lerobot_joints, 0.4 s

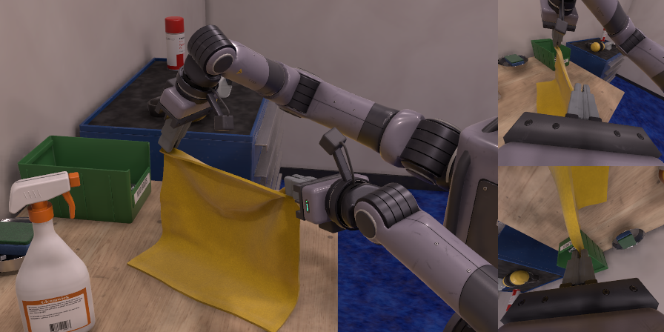R joints 128 83 -99 99 -112 114 -103, 376 -578 220, 15 -46 -87, 96 29 1, 4. L joints 87 -12 -79 82 -84 27 -11, 306 -314 222, -14 -95 -27, -99 15 -1, 3. Torso joints 354. Camera 828 255 629, -54 -72 -44, -80 60 1
{"right_j1.pos": 127.7, "right_j2.pos": 82.7, "right_j3.pos": -98.8, "right_j4.pos": 99.4, "right_j5.pos": -112.3, "right_j6.pos": 113.9, "right_j7.pos": -102.5, "right_grip.pos": 5, "left_j1.pos": 87.4, "left_j2.pos": -12.4, "left_j3.pos": -79.1, "left_j4.pos": 82.3, "left_j5.pos": -84.4, "left_j6.pos": 27.0, "left_j7.pos": -10.6, "left_grip.pos": 3, "t1.pos": 354.4}

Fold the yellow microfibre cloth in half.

{"right_j1.pos": 123.8, "right_j2.pos": 96.1, "right_j3.pos": -99.5, "right_j4.pos": 110.6, "right_j5.pos": -115.8, "right_j6.pos": 109.9, "right_j7.pos": -102.7, "right_grip.pos": 7, "left_j1.pos": 85.2, "left_j2.pos": -15.0, "left_j3.pos": -88.8, "left_j4.pos": 87.1, "left_j5.pos": -105.1, "left_j6.pos": 18.2, "left_j7.pos": 10.2, "left_grip.pos": 0, "t1.pos": 354.4}
